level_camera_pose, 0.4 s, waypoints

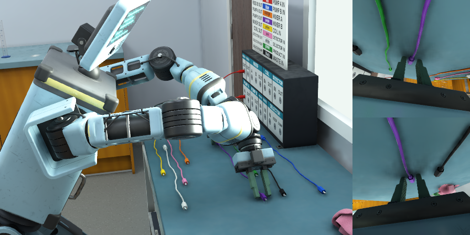R 201 664 1280, 14 76 -64, 98 0 21, 24. L 108 663 1700, -14 76 64, -98 -1 -21, 24. Base. Camera 1540, -2 32 95, 100 6 0
R550666570514576436598500521024 L527666675486576564402499479024 B500500500

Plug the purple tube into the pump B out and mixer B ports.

R550666570513576436598501521000 L527666675486576564402499479000
